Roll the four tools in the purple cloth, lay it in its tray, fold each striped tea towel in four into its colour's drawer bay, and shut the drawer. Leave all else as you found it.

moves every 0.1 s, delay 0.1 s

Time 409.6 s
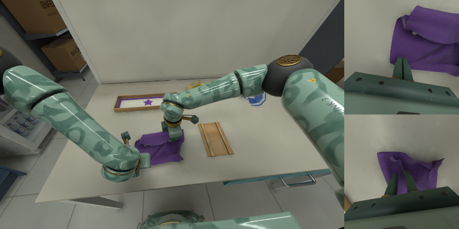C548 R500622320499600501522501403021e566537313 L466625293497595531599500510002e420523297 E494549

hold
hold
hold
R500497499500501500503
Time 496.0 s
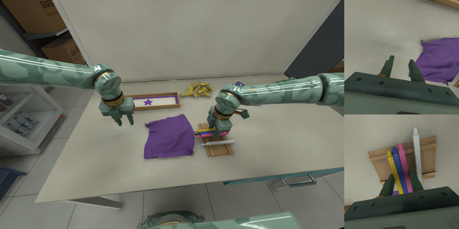C548 R549620325499600501511501401039e609536295 L449604328501600500599499510040e398517286 E494549

R507503500
R503502500
hold
R501499499
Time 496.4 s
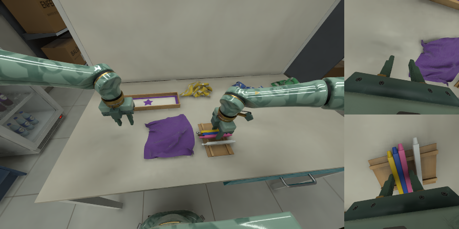C548 R552622325499600501510501400039e610536294 L449604328501600500599499510040e398517286 E494549

hold
R500499499
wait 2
R500500500
R500501499
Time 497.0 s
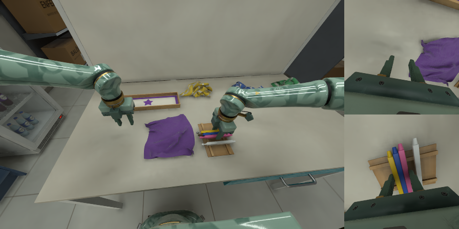C548 R552622325499600501510501400039e611536294 L449604328501600500599499510040e399516286 E494549

R500502499
R500503499
R500503500
R501503499
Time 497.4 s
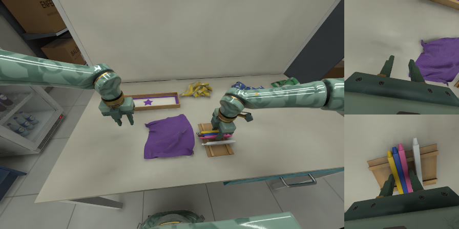C548 R552623325499600501510501400039e610537294 L449604328501600500599499510040e399517286 E494549

R501502499
R500499499
hold
hold
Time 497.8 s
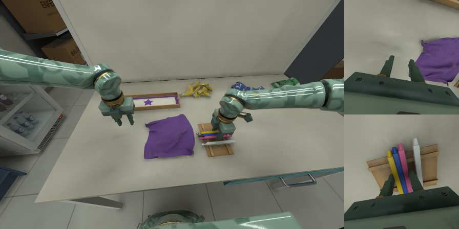C548 R552623325500600501510501400039e610537294 L449604328501600500599499510040e399517286 E494549

hold
hold
hold
R500500500500500500514 L501500500
R500500500500500500509 L502500500500499500500
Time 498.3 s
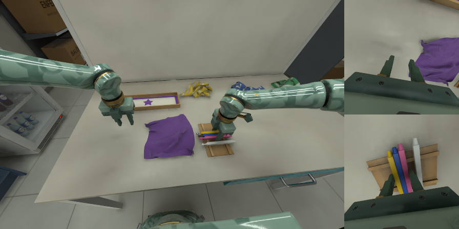C548 R552624325499600501510501400053e610537294 L449604328501600500599499510040e399517286 E494549

L503500501500498500500
R500499499 L503500502500498500500
R500496499 L503501502500498500500
R499492500500499500500 L504502502500498500500
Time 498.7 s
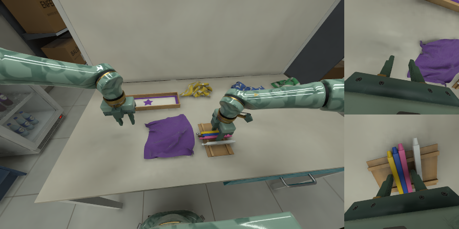C548 R552623325499600501510501400048e610537294 L450604329501600500599499513040e400517287 E494549

R499487501500498499500 L505502502500497500500
R499484501500497499500 L505501503500497500500
R498484501500496500500 L504501503500497500500
R497485501499496500500 L505501503500497500500
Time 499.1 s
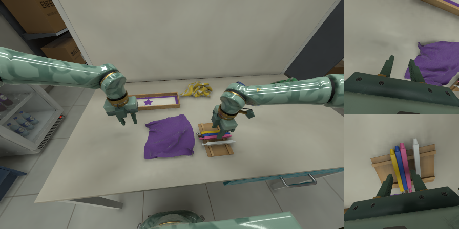C548 R552618326500600501513501401048e610534294 L452605330501600500599499517040e401518288 E494549

R497489502499495500500 L506502503500496500500
R496493504500494500500 L506502504501496500500
R494496505500493500500 L507503504501497500500
R491497507500492500500 L507502503500497500500
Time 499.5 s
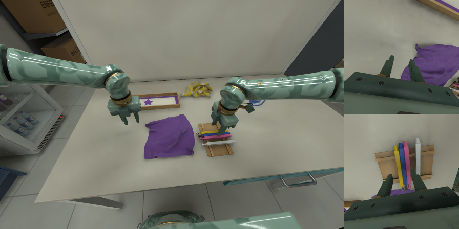C548 R550614327500600500521500402048e610532295 L454606332501600500598499522040e404519290 E494549

R489497509500489500500 L507502503500496500500
R487496509500487500503 L507502504500496500500
R484496511500486500500 L507503504500496500500
R482497512500485500495 L506503504500496500500
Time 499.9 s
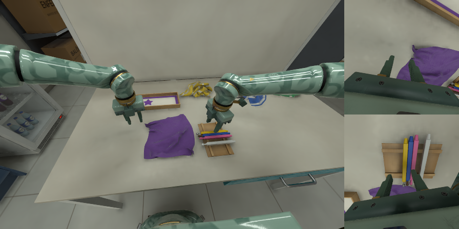C548 R545613332500600500539500408051e603531299 L458607334500600500596500528040e407520292 E494549

R481498513500484500500 L506503504500496500500
R481499513501483500500 L506502504501496500500
R480498514501482501500 L506502503501496500500
R479497514500482501500 L506502503500497500500
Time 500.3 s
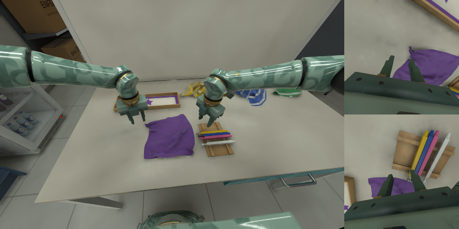C548 R537612337500600500558500419046e597530303 L460608335500600500594500533040e410521293 E494549

R478498514500482500500 L506502503500497500500
R478498514500482500497 L506502503500497500500
R479498514500482500507 L505501503500497500500
R479498514501482500500 L505501503500497500500
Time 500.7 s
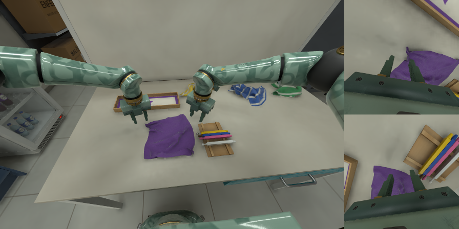C548 R527611344500600499580499440043e584530309 L463610337500600500593500538040e413523295 E494549

R480498514501483500500 L505501503501497500500
R482499513500483500500 L505501502501497500500
R483499512500484501500 L504501502500498500500
R483499511501486501500 L503501502500498500500
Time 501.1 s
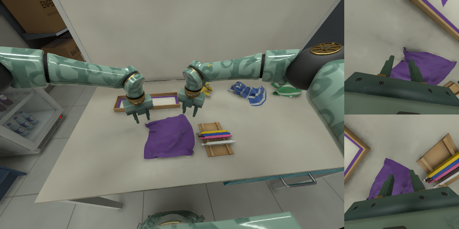C548 R520611349500600499591499459043e577531311 L465610338500600500591500541040e414524296 E494549

R485499510501487500503 L503500501
R487499509500489500500 L503500501500499500500
R489499508500491500495 L502500501500499500500
R490499506501492500500
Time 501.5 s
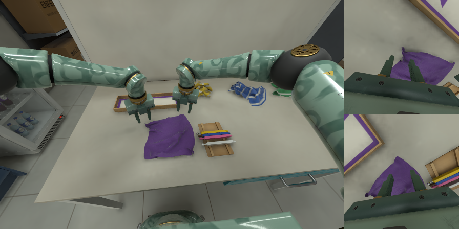C548 R514611353500600499597500476046e569532312 L466611339500600500590500543040e416524296 E494549

R493499504501494500500
R495499502500497500500
R498499501500499500500
R499500500
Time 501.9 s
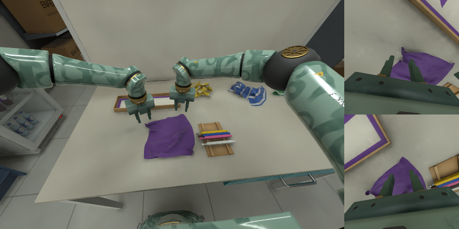C548 R511611355500600499599500484041e565533313 L466611339500600500590500543040e416524296 E494549

hold
hold
R500503500500498500500 L500503500
R500506500500496500500 L500507501500501500500
R501510501500495500500 L501511502500502500500
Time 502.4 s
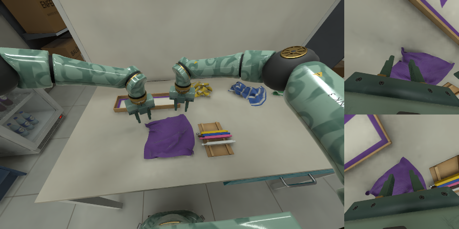C548 R511612355500600499599500485041e564534313 L466612339500600500590500543040e416525297 E494549

R501512502500494500503 L501512502500502500500
R501515501500493501500 L501515503500502500500
R501516501501492501497 L501516503500503499503
R502517502501492500500 L501517503500503499500
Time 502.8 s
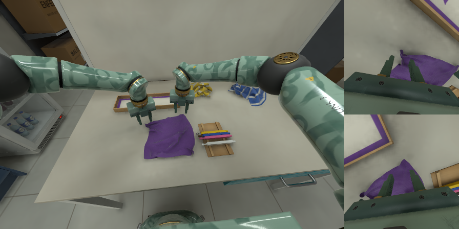C548 R511618356499600499600501495044e563538313 L466618340500600500591500540041e418530298 E494549

R501516502500492500496 L501516503501503500495
R500515501500493500500 L501514503
R500513500501494500500 L502512502500502500500
R501509500501496500500 L501509501
